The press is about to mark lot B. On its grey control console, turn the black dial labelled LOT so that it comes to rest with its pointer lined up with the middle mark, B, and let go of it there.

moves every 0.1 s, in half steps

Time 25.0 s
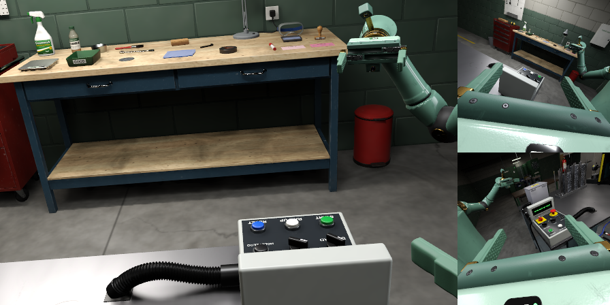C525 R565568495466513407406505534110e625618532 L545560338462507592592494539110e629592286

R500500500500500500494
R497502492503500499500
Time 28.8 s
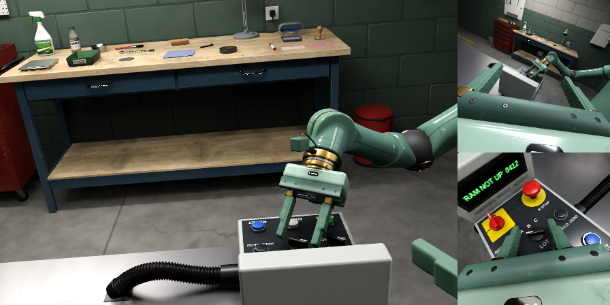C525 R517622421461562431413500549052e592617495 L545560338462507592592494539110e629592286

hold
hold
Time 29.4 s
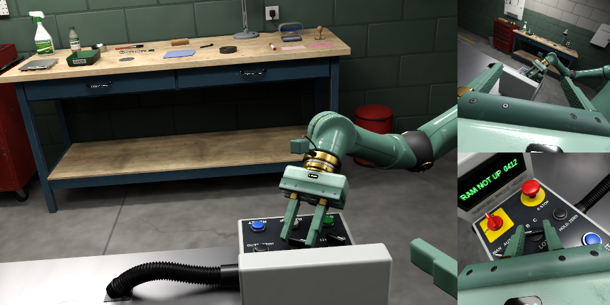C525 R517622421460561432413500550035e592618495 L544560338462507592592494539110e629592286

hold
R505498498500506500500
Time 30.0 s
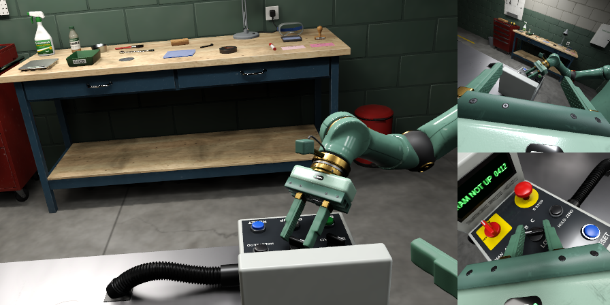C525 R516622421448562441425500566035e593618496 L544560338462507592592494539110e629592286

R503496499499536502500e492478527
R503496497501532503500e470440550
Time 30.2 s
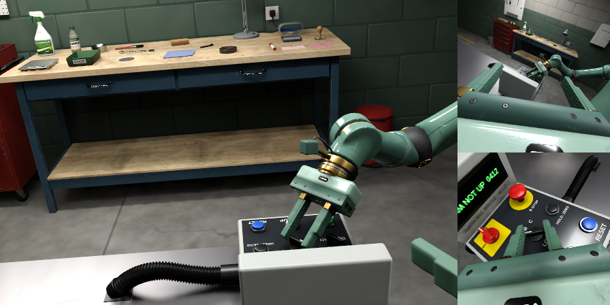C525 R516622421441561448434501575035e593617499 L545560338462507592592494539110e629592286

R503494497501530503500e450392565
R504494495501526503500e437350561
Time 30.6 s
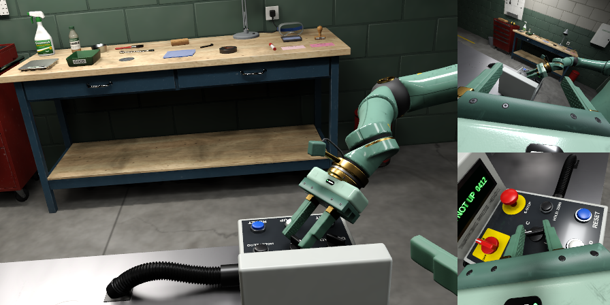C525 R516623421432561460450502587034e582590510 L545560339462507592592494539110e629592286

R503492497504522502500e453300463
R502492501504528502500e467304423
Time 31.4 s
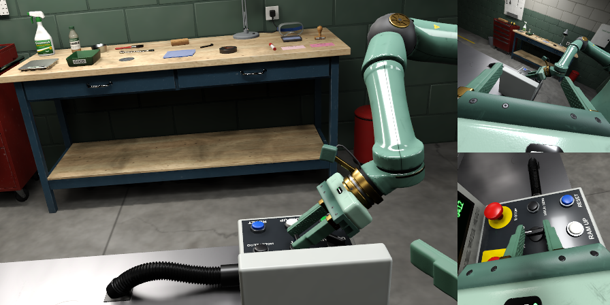C525 R516623422422562495495501600035e573551486 L544561338462507592592493539110e629592286

R500488500501514503500
R500488500501506503500
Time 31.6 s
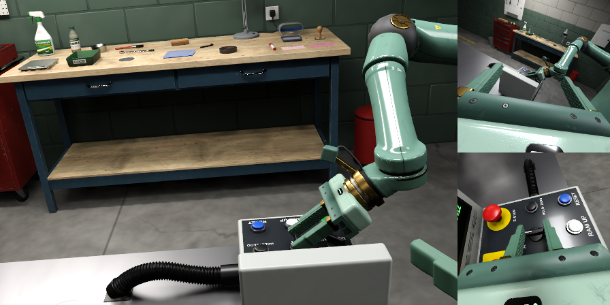C525 R516624422422562498499501600035e573551484 L544560338462507592592493539110e629592286

L504498502
hold
hold
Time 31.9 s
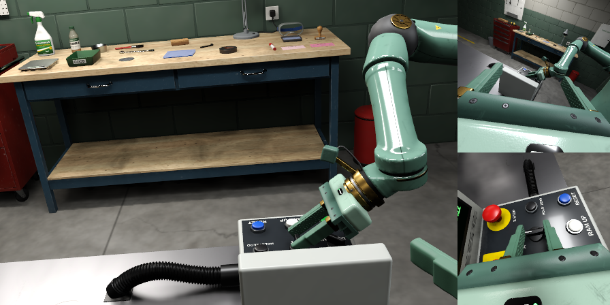C525 R516624422422562499499501600035e573551484 L544560338462507592592494539110e629592286

R500488500501500503518
hold
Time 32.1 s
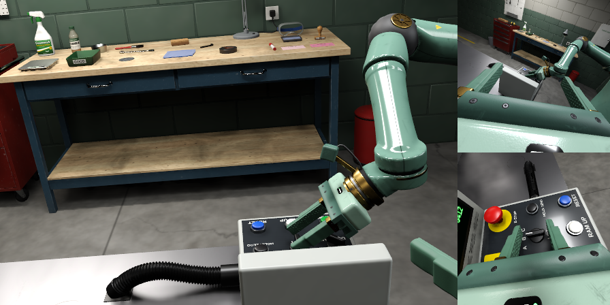C525 R516622422421562498499501600053e573551484 L545560338462507592592494539110e629592286

hold
hold
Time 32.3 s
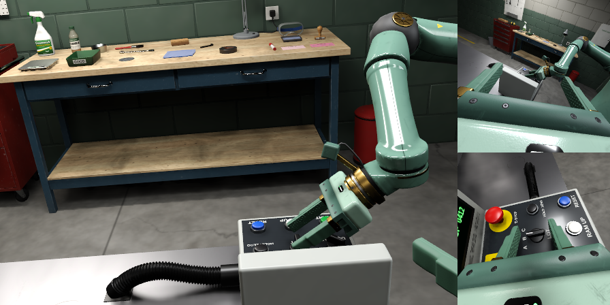C525 R516622422421562499499500600053e573551484 L545560338462507592592494539110e629592286

R501500503
R504488502
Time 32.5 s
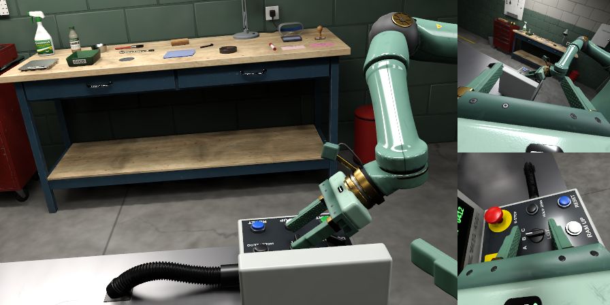C525 R516622422421562499499500600053e573551484 L544560338462507592592493539110e629592286

R508474502500502500519
R520452500
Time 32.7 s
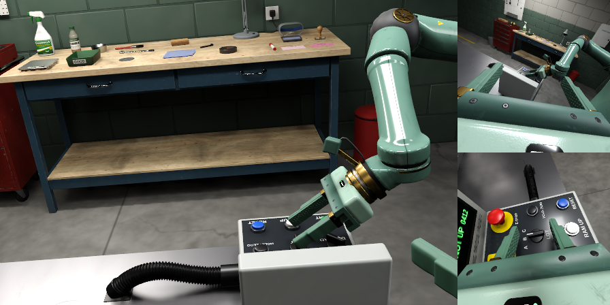C525 R517619422421561499499500600071e573549484 L545560338462507592592494539110e629592286

R529436500500500500534
R539422500
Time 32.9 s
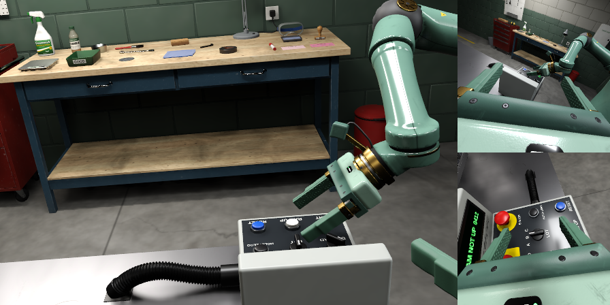C525 R520611422421561499499500600091e574544485 L545560338462507592592494539110e629592286

R547420499500500500519
R542434499
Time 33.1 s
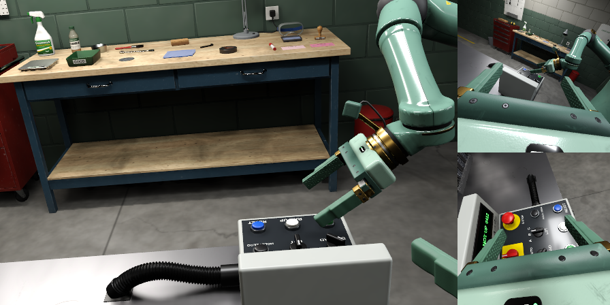C525 R525603422421561499499500600110e577538487 L545560338462507592592494539110e629592286

R530458501
R515480500
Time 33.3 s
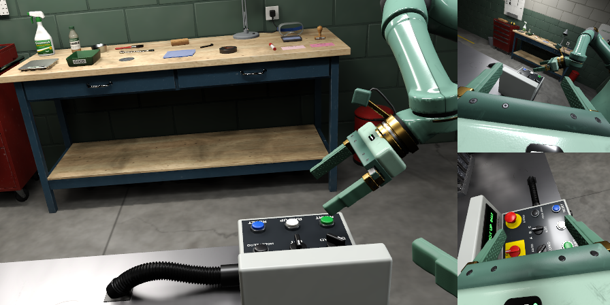C525 R528599422421561499499500600110e578535488 L545560338462507592592494539110e629592286

R504492500
hold
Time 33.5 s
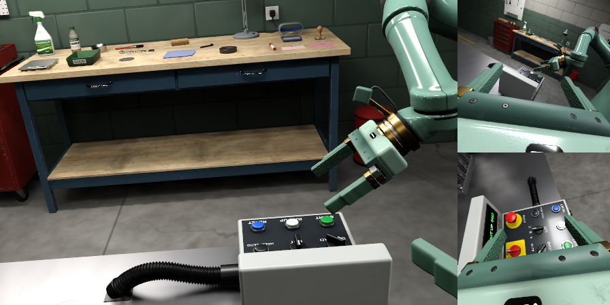C525 R528599422421561499499500600110e579534488 L545560338462507592592494539110e629592286

hold
hold
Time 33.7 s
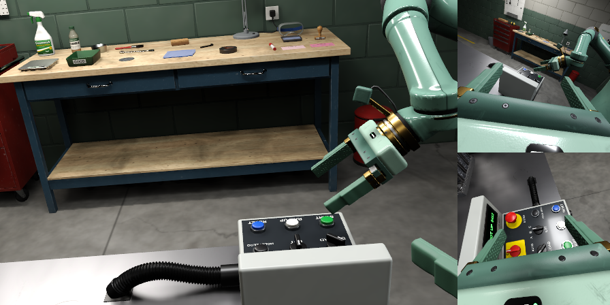C525 R528599422421561499499500600110e579534488 L545560338462507592592494539110e629592286

R502500501
hold
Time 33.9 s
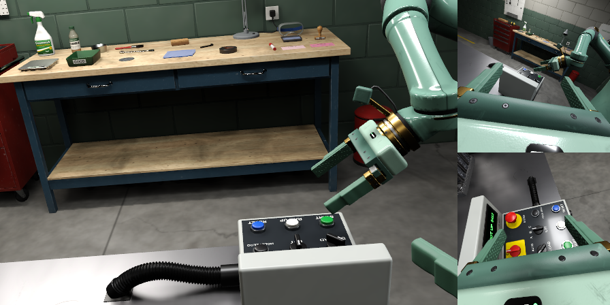C525 R528599422421561499499500600110e579534488 L545560338462507592592494539110e629592286

hold
hold
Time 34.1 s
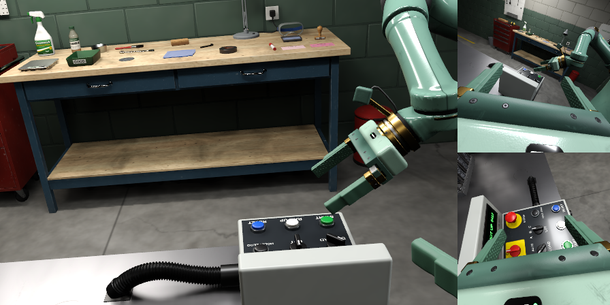C525 R528599422421561499499500600110e579534488 L545560338462507592592494539110e629592286

done
